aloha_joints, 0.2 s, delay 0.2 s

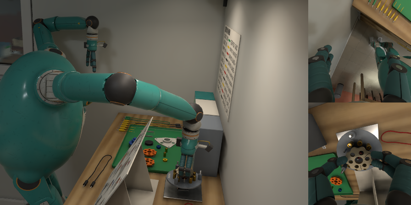R joints 98 91 -104 95 -73 63 -38, 456 -446 86, 4 6 -100, -57 -82 -7, 51, tips 0 -36 134, 12 31 132, -12 34 133. L joints 86 123 -50 132 -55 96 -53, 253 375 299, 0 0 -100, 0 -100 0, 126, tips 0 75 145, 12 -74 147, -12 -74 147. Torso joints 469. Base. Camera -59 -1386 691, 35 88 -31, 94 -34 7
[1.508, 2.143, -0.869, 2.307, -0.967, 1.677, -0.923, 1.00, 0.000, 0.075, 0.145, 0.012, -0.074, 0.147, -0.012, -0.074, 0.147, 1.703, 1.589, -1.815, 1.652, -1.275, 1.097, -0.658, 0.41, 0.000, -0.036, 0.134, 0.012, 0.031, 0.132, -0.012, 0.034, 0.133, 0.469, 0.000, 0.000, 0.000]

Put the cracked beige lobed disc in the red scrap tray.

[1.507, 2.142, -0.869, 2.306, -0.967, 1.677, -0.923, 1.00, 0.000, 0.075, 0.145, 0.012, -0.074, 0.147, -0.012, -0.074, 0.147, 1.784, 1.644, -1.769, 1.687, -1.282, 1.209, -0.350, 0.29, 0.000, -0.029, 0.132, 0.012, 0.029, 0.132, -0.012, 0.028, 0.131, 0.469, 0.000, 0.000, 0.000]
